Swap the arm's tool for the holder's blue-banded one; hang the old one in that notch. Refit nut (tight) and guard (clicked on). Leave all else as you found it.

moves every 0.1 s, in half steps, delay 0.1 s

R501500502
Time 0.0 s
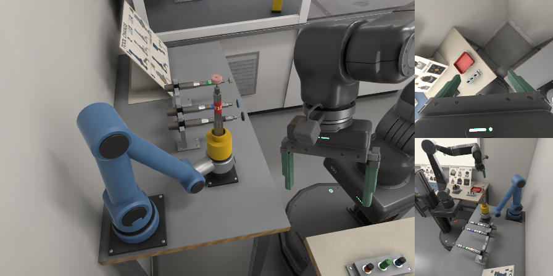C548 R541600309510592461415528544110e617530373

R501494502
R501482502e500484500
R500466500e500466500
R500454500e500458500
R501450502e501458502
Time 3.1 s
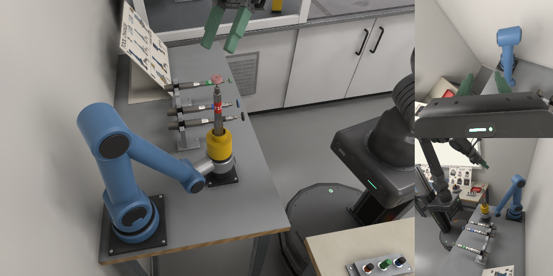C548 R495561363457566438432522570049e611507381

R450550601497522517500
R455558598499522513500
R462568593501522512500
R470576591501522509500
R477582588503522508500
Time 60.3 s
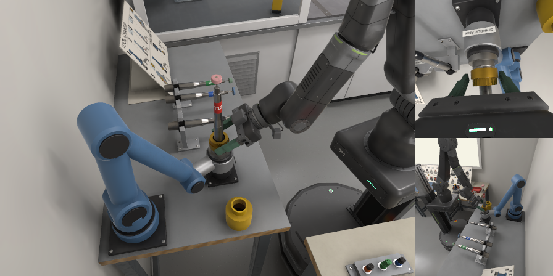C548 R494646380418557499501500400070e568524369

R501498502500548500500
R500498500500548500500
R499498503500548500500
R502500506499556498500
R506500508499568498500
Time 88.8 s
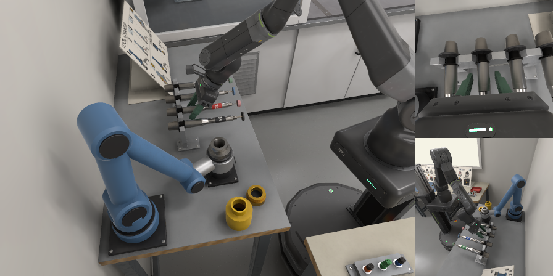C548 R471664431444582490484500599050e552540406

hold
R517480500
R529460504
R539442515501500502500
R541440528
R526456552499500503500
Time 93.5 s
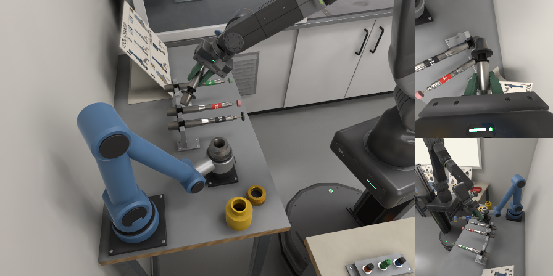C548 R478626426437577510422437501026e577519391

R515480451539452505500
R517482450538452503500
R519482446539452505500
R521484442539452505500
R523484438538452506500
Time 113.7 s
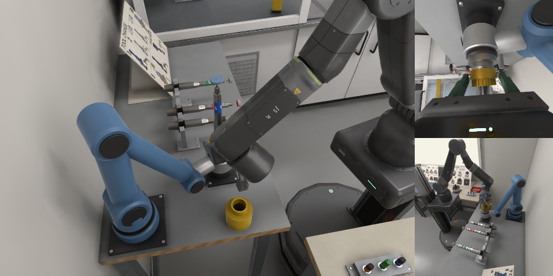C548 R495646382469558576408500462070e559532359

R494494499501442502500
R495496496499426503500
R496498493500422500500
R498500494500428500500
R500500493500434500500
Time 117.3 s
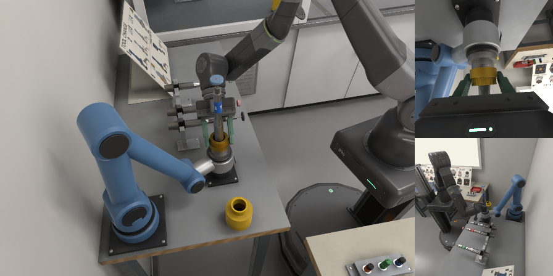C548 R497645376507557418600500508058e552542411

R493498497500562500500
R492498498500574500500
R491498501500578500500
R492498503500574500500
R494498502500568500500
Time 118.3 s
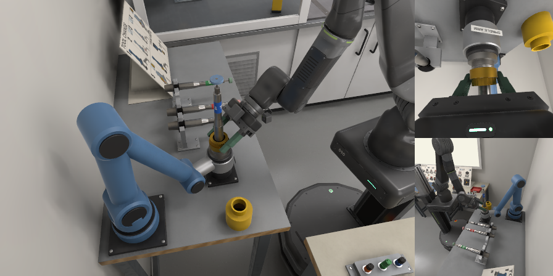C548 R494646378426557463545501411058e563526385

R501498504500550500500
R501498504498548501500
R502498503498548501500
R502498503497546499500
R502498503497544499500
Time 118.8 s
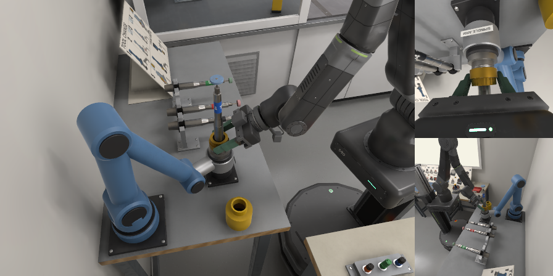C548 R493646380418557506494501400058e569523367

R504498502497546499500
R504498502498550501500
R502498503498558501500
R503498505498568501500
R505498504498574501500
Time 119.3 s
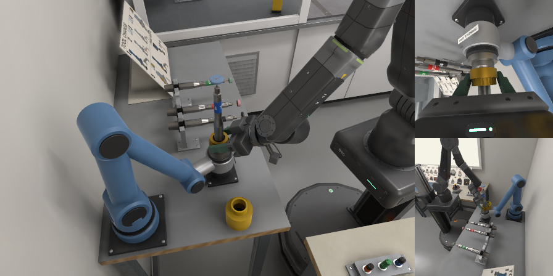C548 R494646381431557545445500416058e568525362

R505498504498578501500
R506498501498566501500
R506498501498550501514
R504498499499528503511
R502498499
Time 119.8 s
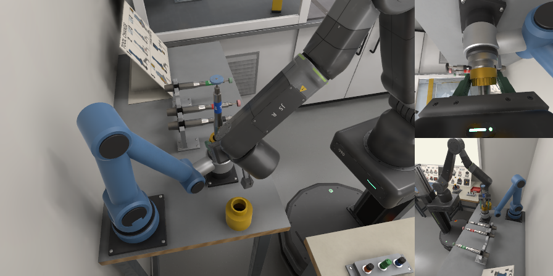C548 R496646382467558575409501459058e560531359

hold
hold
R498498501500484500500
R497498499500464500500
R496496498501442502500
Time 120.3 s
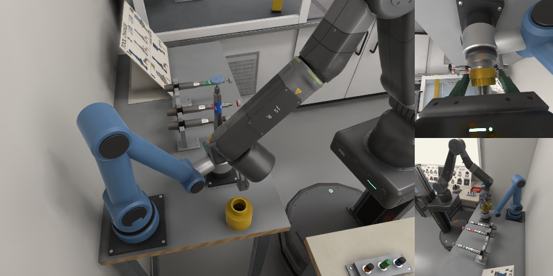C548 R495646382466558574409500459069e560531359

R495496496501424502500
R497498495500422500500
R498498494500428500500
R498498494500434500500
R500500493500442500500
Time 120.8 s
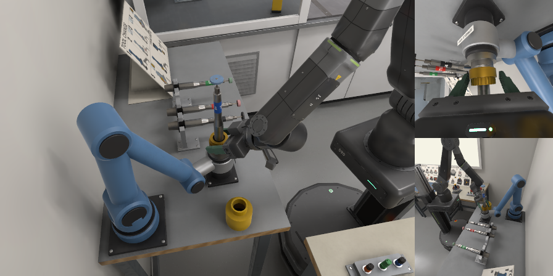C548 R494646380426557535458500409069e570523365

R501498494500450500500
R499498496501452502500
R499498496501454502500
R501498494501454502500
R501496494499452503500
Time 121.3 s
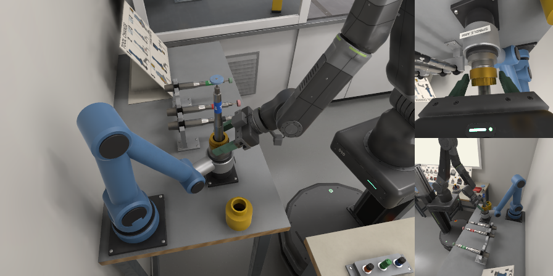C548 R493646379418558497503500400069e567524371

R502498492499450503500
R502498492498448501500
R503498493498444501500
R505496494499442503500
R505496494499440503500
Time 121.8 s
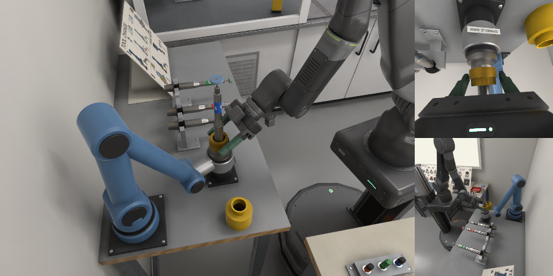C548 R494646377429557459550500413069e563527389

R505498494501436502500
R505498494501430502500
R507496496498424501500
R508496497498420501500
R509498499498416501500
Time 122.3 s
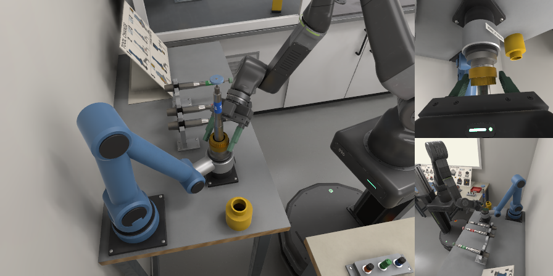C548 R495646376468557425592500460069e558535408

R510498500500426500500
R507498503500448500500
R504498499498468501460
R503498498498486501460
R502496499500496500460
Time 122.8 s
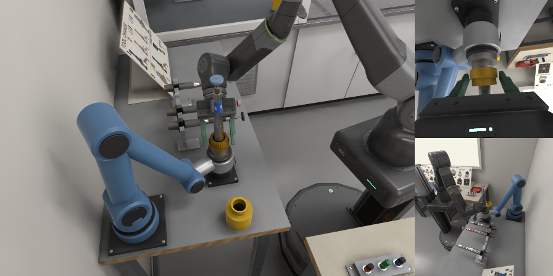C548 R497646376507557418600500508069e551543411

R502496499501500502500
R500496500499502503490
R500496500498500501490
R502496499500500500490
hold
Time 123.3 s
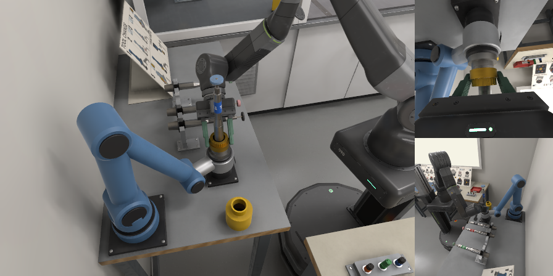C548 R497646376508557418600500510058e550543411

hold
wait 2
R499496498500520500500
R496496498498542501500
R493496497499562503500
R492496498501574502500
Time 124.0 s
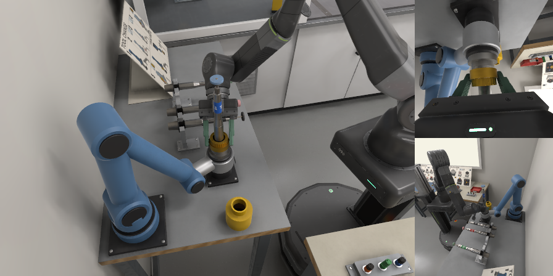C548 R497646376495557418600500494058e553540411

R491496501500576500500
R492496503498572501500
R494496502500568500500
R495496503500564500500
R497496502500560500500
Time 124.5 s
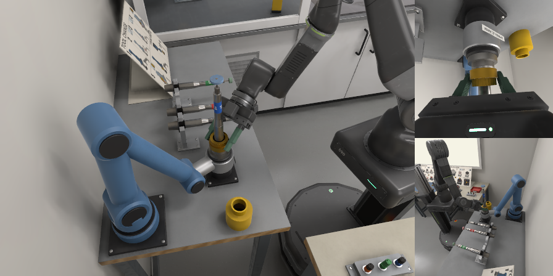C548 R494646377443557440573500431059e561530399

R497496502500558500500
R499496503500554500500
R499496503498552501500
R499496503498550501500
R501496504498548501500
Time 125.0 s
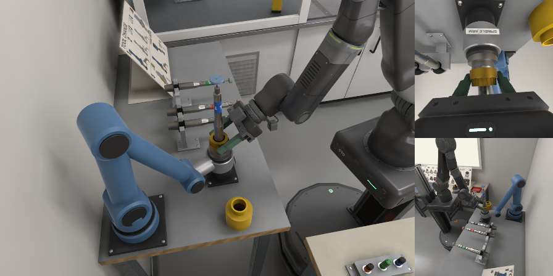C548 R493646379420557483521501402058e566525373

R502496503498546501500
R502496503498544501500
R502496503498544501500
R504496502498546501500
R504496502498550501500
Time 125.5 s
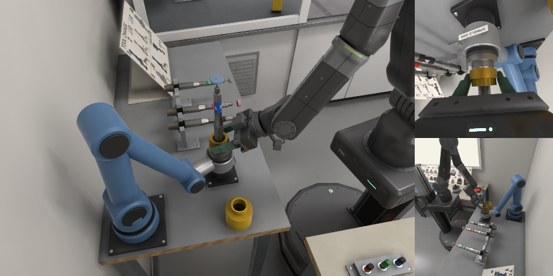C548 R493646380419557516481500402058e569523366

R502496503498558501500
R505496504498564501500
R505496504498570501500
R505496504498578501500
R507496503498570501500
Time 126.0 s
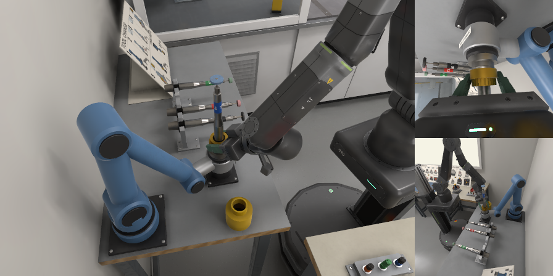C548 R495646382447558562424500435058e563528360

R504496499499550503514
R503496498501528502511
R503496498501512502500
hold
hold
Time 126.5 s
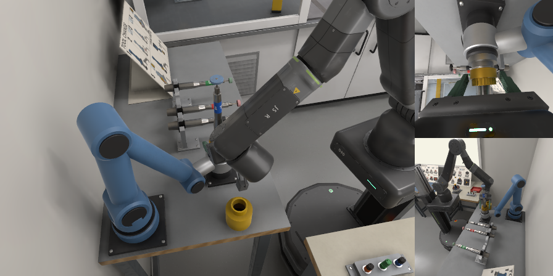C548 R496646382471558576407500464072e559532359

R498500501500484500500
R496500501500464500500
R494496499499444503500
R495496496499426503500
R497498495501422502500
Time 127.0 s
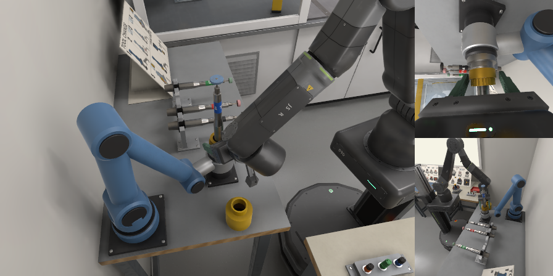C548 R494646382452557567419500442069e563528360

R498498494500428500500
R500498493500434500500
R501498494500442500500
R501498494500448500500
R501498497501452502500
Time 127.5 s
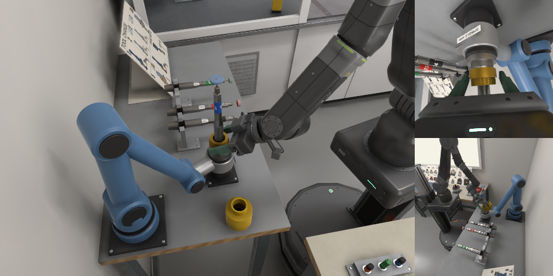C548 R494646380420557519476499403069e570523366

R499498496501454502500
R498498494501452502500
R500498493501452502500
R503498493499450503500
R503498493499448503500
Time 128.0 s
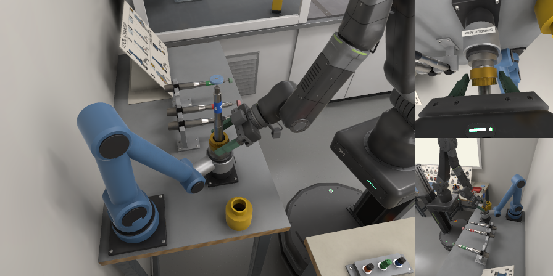C548 R493646379420557483521500402069e565525376

R504496492500446500500
R504496492500442500500
R504496492499440503500
R504498495499438503500
R505498494498432501500
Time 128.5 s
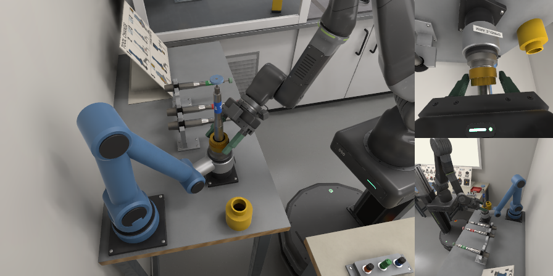C548 R494646377436558449563500422069e562528393

R507498496498424501500
R509498496499420503500
R511498498499416503500
R510496500500422500500
R507498503500444500500
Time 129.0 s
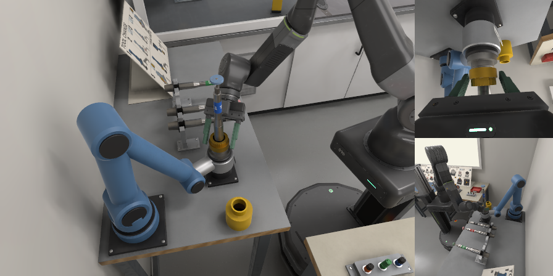C548 R496646376490557419599500489069e553540411

R504498499498468501460
R503496498498486501460
R502496499500496500460
hold
hold
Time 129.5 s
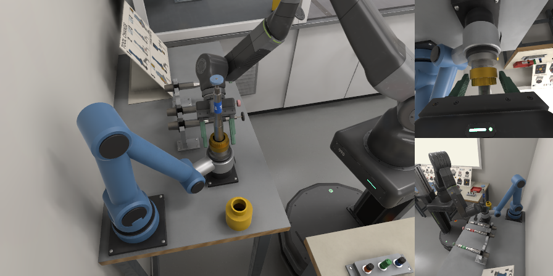C548 R497646376508557418600500510068e551543411

R502498499500500500490
R502498499500500500490
R502498499500500500490
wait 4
R499498498500520500500
R496498498498542501500
R493498497499562503500
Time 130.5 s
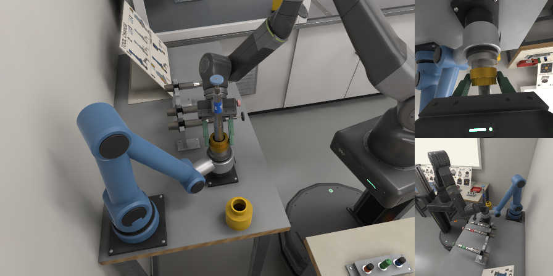C548 R497646376495557418600500494059e553541411

R492498498501574502500
R491496501500576500500
R491496501500574500500
R494496502500568500500
R494498502500564500500
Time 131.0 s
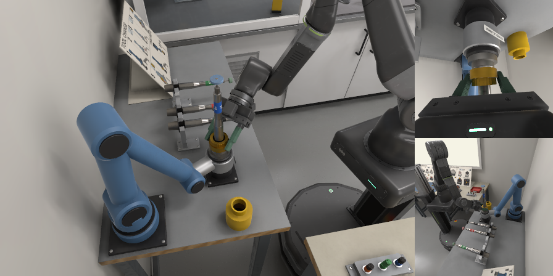C548 R494646377443557441572500431059e561530399

R497498502500560500500
R497498502500556500500
R497498502500554500500
R499498503500552500500
R499498503498550501500
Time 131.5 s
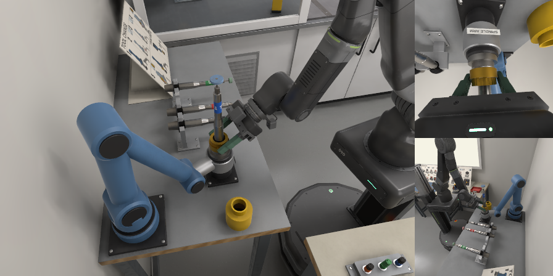C548 R493646379421557479526501403059e565525376

R499498503498548501500
R501498504498546501500
R502498503498544501500
R502498503497544499500
R502498503497546499500
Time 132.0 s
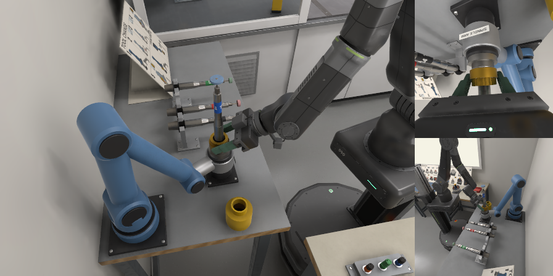C548 R493646380419557513485501401059e569523367

R502498503498550501500
R502498503498558501500
R504498502498564501500
R505498504498570501500
R505498504498576501500
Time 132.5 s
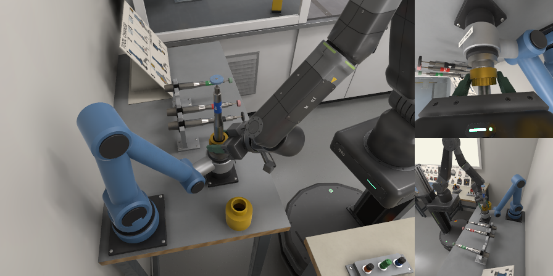C548 R494646381438557553435500424059e567525362

R507498503498568501500
R506498501499552503515
R503498498499532503511
hold
R501498497
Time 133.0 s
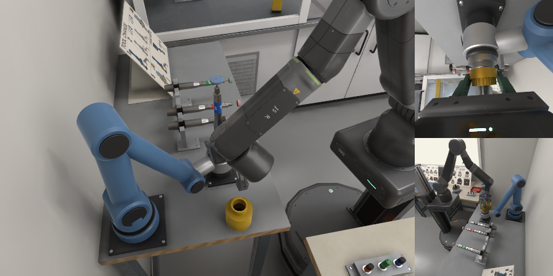C548 R496646382470558576407500464059e559532359

hold
R498498501500486500500
R497498499500466500500
R497496499501444502500
R496496498501426502500
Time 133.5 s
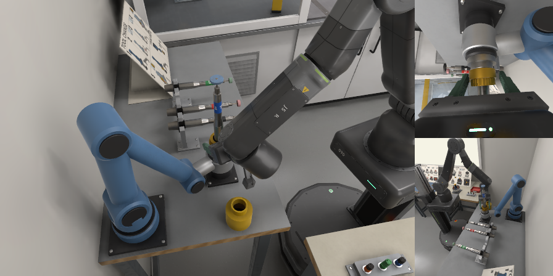C548 R495646381452557567419500442070e563529360

R495498496500422500500
R497498492500426500500
R498498494500432500500
R501498494500442500500
R501498494501450502500
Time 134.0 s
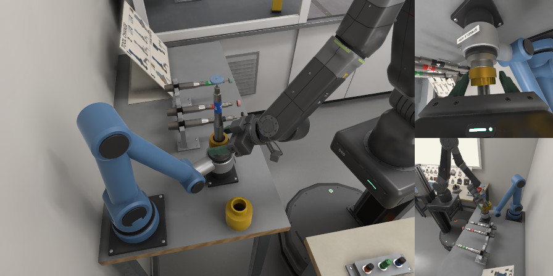C548 R494646380421558523472500404070e570523365

R499498496501452502500
R499498496501454502500
R501498494499454503500
R502498492498452501500
R502498492500450500500
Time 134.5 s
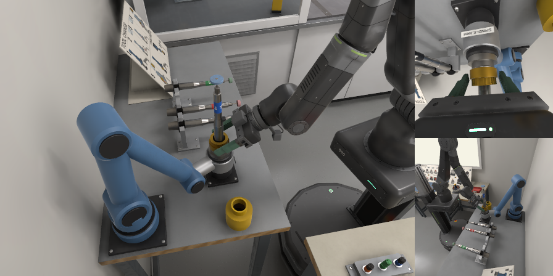C548 R493646379419557487516500401070e566525373

R503498493501448502500
R503498493499444503500
R503496493498442501500
R504496495498440501500
R505496494499438503500
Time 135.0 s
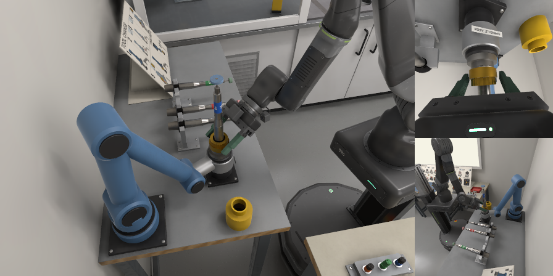C548 R494646377436557448563500422070e562528394

R505498494499432503500
R507498496499426503500
R509498499500420500500
R511498498500416500500
R509498499500422500500
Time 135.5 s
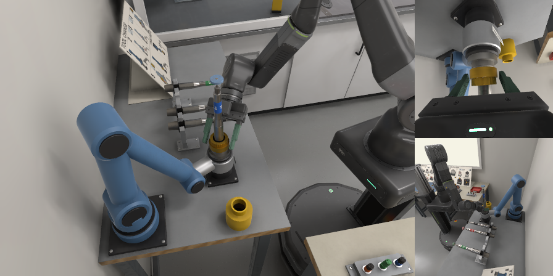C548 R496646376478557421596500473070e558535408

R507498500498444501500
R504496499498468501460
R503496501499486503460
R502498499501496502460
R502498499500500500500
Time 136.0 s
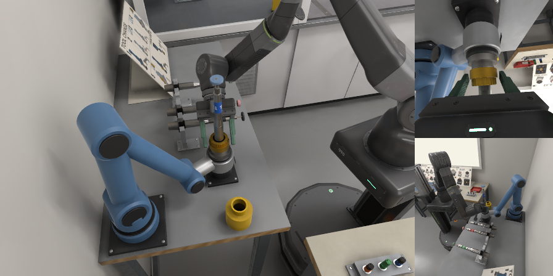C548 R497646376508557418600500510064e551543411

R502498499500500500490
R502498499500500500490
R502498499500500500490
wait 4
R499498498500520500500
R496498498500542500500
R493496497498562501500
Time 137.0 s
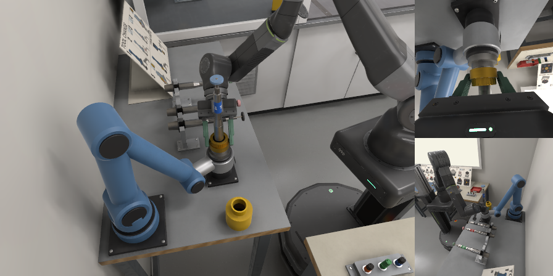C548 R497646376499557418600500499059e552542411

R492496498498574501500
R493496500500576500500
R493496500500572500500
R494496502500568500500
R495496503500564500500
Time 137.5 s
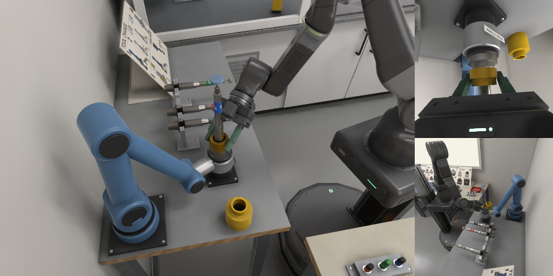C548 R494646377443557440573500431059e561530399

R497496502500560500500
R497496502500556500500
R498496501500554500500
R499496503498552501500
R499496503498550501500
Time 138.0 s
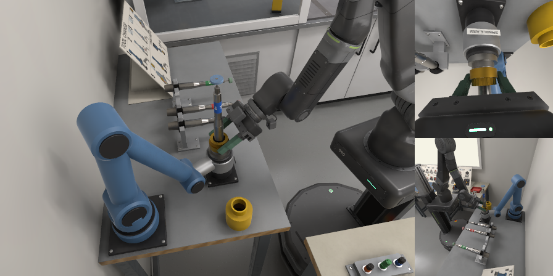C548 R493646379420557479526501403059e564525377

R501496504498548501500
R501496504497548499500
R502496503497546499500
R502498503498546501500
R504498502498546501500
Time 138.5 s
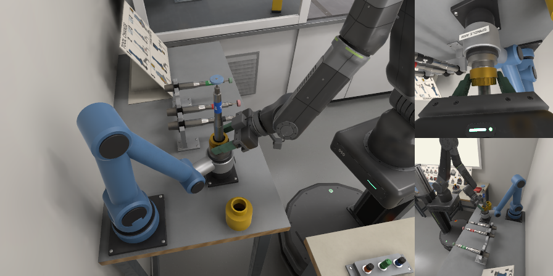C548 R493646380419557513484501401059e569523367

R504496502498550501500
R502496503498558501500
R505496504497566502500
R505496504497572502500
R507498503498576501500
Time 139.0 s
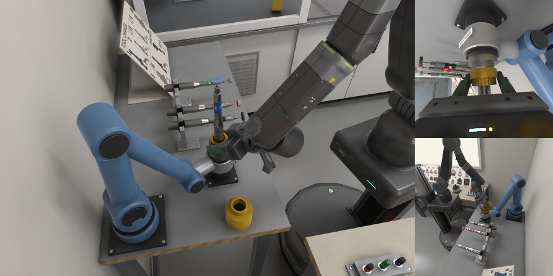C548 R494646382439557554434501425059e567525362

R506498501499566503500
R506498498499550503515
R503498498499528503511
R502498496499510503500
hold
